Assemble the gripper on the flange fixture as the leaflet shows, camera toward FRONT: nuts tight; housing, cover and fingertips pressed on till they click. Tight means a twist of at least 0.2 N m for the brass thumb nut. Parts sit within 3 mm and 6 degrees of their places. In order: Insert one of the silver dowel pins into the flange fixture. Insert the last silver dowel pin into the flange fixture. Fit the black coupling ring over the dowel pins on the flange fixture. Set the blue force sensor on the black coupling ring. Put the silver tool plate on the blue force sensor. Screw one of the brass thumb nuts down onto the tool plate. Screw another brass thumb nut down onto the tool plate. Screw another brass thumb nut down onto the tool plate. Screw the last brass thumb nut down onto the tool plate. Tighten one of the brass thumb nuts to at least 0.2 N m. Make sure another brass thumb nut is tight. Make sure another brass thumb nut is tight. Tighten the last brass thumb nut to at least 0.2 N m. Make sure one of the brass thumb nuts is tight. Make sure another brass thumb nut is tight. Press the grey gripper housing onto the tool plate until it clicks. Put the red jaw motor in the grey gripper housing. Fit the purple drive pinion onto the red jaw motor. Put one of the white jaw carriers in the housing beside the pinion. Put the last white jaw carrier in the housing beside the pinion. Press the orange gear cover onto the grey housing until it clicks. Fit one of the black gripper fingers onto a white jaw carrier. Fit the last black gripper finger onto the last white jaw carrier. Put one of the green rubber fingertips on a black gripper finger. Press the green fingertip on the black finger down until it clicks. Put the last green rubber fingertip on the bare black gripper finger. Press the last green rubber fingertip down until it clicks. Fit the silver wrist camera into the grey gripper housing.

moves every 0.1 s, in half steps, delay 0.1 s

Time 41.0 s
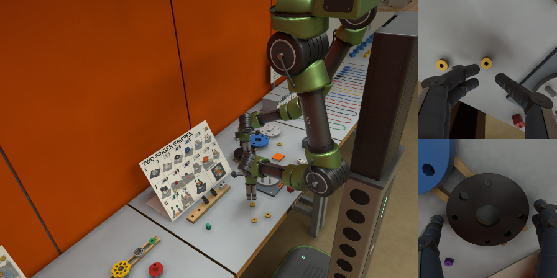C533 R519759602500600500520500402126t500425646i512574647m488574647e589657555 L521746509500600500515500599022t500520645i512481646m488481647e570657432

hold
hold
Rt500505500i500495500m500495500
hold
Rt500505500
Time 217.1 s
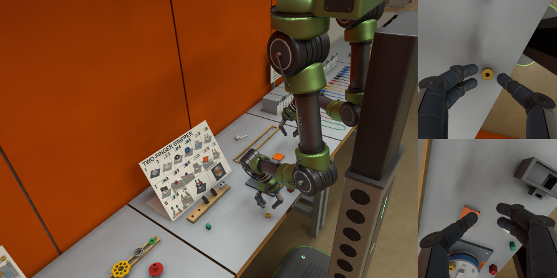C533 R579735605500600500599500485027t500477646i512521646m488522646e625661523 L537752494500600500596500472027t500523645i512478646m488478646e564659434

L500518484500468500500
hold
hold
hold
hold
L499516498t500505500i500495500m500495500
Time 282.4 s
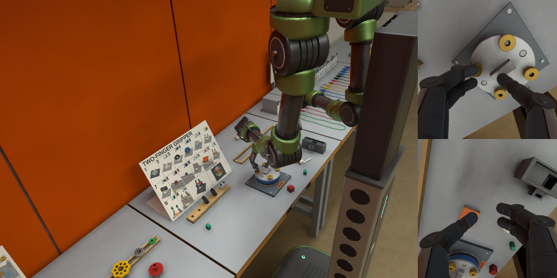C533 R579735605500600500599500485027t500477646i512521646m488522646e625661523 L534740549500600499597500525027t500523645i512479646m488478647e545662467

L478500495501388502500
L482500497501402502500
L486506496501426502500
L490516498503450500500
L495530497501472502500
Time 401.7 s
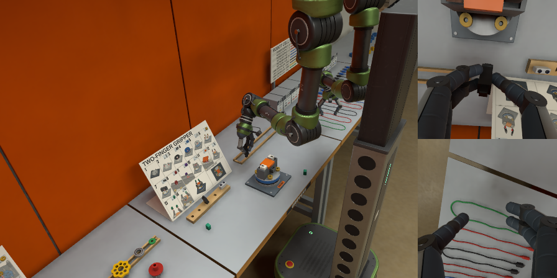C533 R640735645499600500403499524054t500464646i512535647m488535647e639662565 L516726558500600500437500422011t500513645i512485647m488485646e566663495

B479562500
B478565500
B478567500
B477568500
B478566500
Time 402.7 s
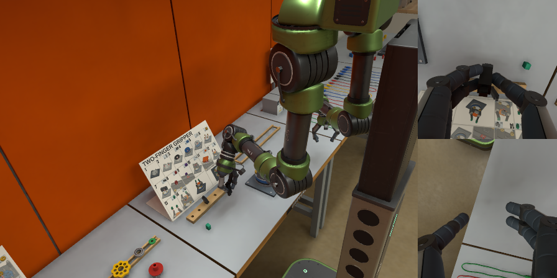C533 R617735582500600501403500523054t500464646i512535647m488535647e617662504 L494726496500600501438501422011t500513645i512485647m488485646e544663433

B492525500
B495515500
hold
hold
hold
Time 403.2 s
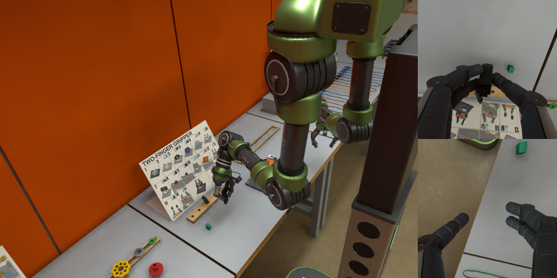C533 R614735576500600500403499523054t500464646i512535647m488535647e614662497 L491726489500600500438501422011t500513645i512485647m488485646e541663426

hold
hold
hold
hold
hold
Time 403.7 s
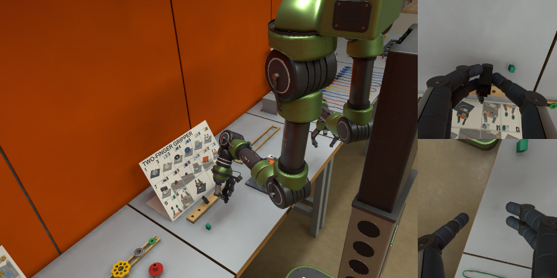C533 R614735576500600500403499523054t500464646i512535647m488535647e614662497 L491726489500600500438500422011t500513645i512485647m488485646e541663426

hold
hold
L514496512500512500500
L527492527500526500500
L552484556500550500500
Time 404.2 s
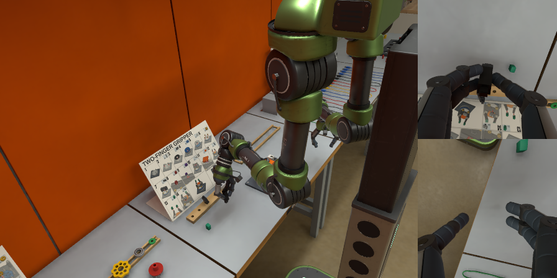C533 R615735576500600500403499523054t500464646i512535647m488535647e614662497 L493726491500600500434500425011t500513645i512485647m488485646e542663426

L573478583500572500500
L596472608500592500500
L608470624500606500500
L617472632502612499500
L618474633502616499500
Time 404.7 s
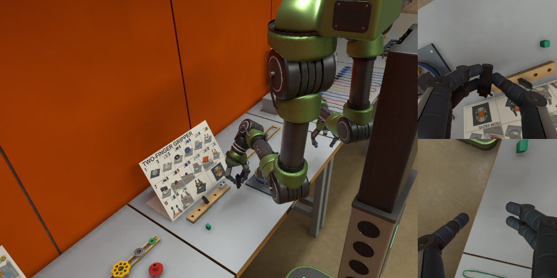C533 R615735576500600500403500523054t500464646i512535647m488535647e614662497 L510721512500600499403500476011t500513645i512485647m488485646e542662431

L617476632502614499500i500508497
L612480628502610499500
L600486614502598499500
L586494595502584499500
L563504570502562499500
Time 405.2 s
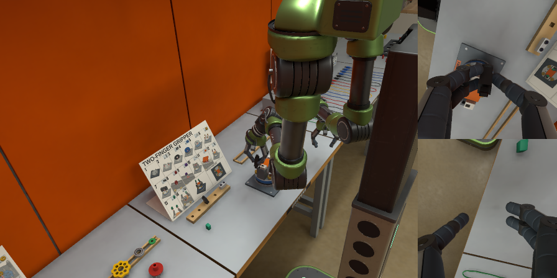C533 R615735576500600500403499523054t500464646i512535647m488535647e614662497 L531718536500600499411500546011t500513645i512486647m488485646e544661442

L543512548502544499500
L524512524
L510508510
hold
hold
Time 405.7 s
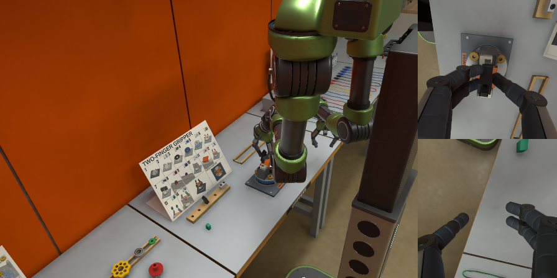C533 R615735576499600500403499523054t500464646i512535647m488535647e614662497 L537720543500600499422500562011t500513645i512486647m488485646e545660446

L500500497502500499500
hold
L500498497
L500498497498500501500
L499498498493498501500
L498500501488498501500
L498500501484496502500
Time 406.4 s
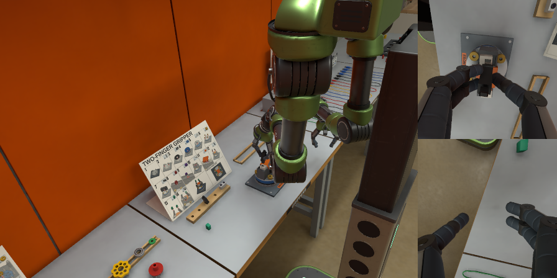C533 R615735576499600500403499523054t500464646i512535647m488535647e614662497 L537720543500600498421501562011t500513645i512486647m488485646e545659448

L498502501486496501500
L499506498
L500510497
L500512497
L500512497
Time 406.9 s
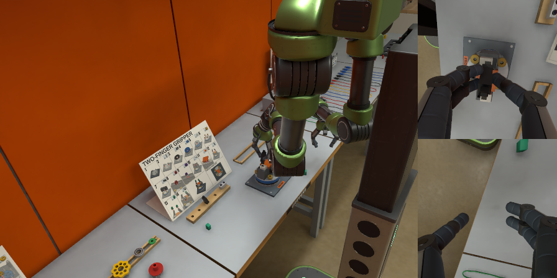C533 R615735576499600500403499523054t500464646i512535647m488535647e614662497 L537721543500600490420506560011t500513645i512486647m488485646e546658452

L500512497
L500512497
L500512497
L500514497
L500514497
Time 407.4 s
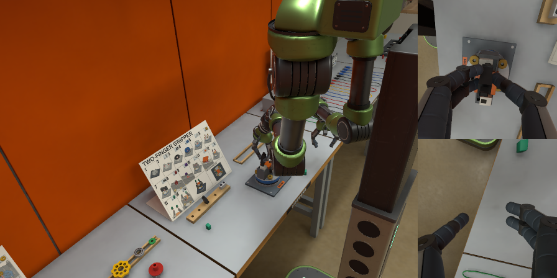C533 R615735576499600500403499523054t500464646i512535647m488535647e614662497 L537724543500600490420506560011t500513645i512486647m488485646e546658452

L500514497
L500512497
L500510497
hold
hold
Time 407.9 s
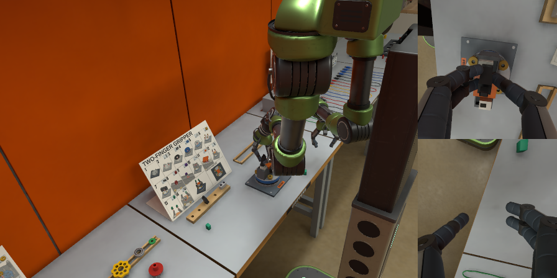C533 R615735576499600500403499523054t500464646i512535647m488535647e614662497 L537727543500600490420506560011t500513645i512486647m488485646e546658453

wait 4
L499498496
hold
hold
hold
Lt500496499i500506498m500503499
L500498497t500499500i500502500m500501500
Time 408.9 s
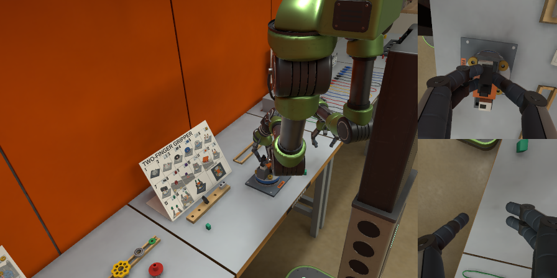C533 R615735576499600500403499523054t500464646i512535647m488535647e614662497 L536727543500600490420506560011t500513645i512486647m488485646e546658452

Lt500501500i500499500m500499500
Lt500502500i500498500m500498500
Lt500503500i500496500m500496500
Lt500504500i500496500m500495500
Lt500505499m500495500
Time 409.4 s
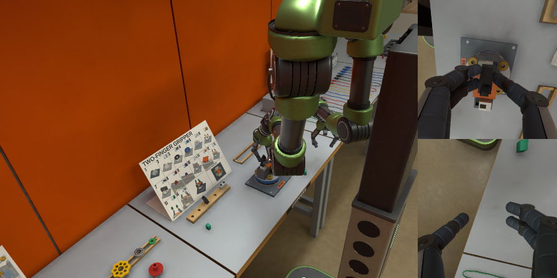C533 R615735576499600500403499523054t500464646i512535647m488535647e614662497 L536727543500600490420506560018t500517646i512482647m488482646e546658452

Lt500504500m500498501
hold
Lt500501500
L500496497m500501500
L500480497
L500460497
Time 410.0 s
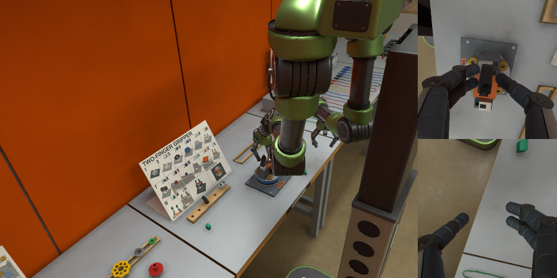C533 R615735576499600500403499523054t500464646i512535647m488535647e614662497 L536726543500600490420506560024t500521645i512480647m488480647e546658452

L500440497
L498432494
L483440488
L460458478501502502500
L425480463503502500500
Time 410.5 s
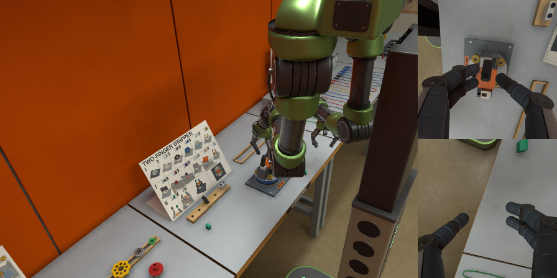C533 R615735576499600500403499523054t500464646i512535647m488535647e614662497 L534715542499600491420505560024t500521645i512480647m488480647e545659450

L393498449504502499500
L370514439504502499500
L358524434506502501500
L356532430506504501500
L356538430507502499500
